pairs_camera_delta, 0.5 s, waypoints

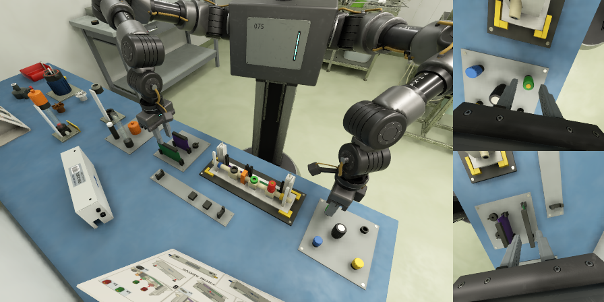R -215 -49 745, 4 68 73, -56 62 -54, 30. L 304 155 619, 4 68 73, 56 -62 54, 42. Base. Camera 623, -4 -68 -73

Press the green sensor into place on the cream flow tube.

R: position x=+0 y=+0 z=+0 | L: position x=+1 y=+14 z=+15 rotation rx=+0.0 ry=-0.1 rz=+0.1 | base forward=+0 left=+0 turn_left=+0.0
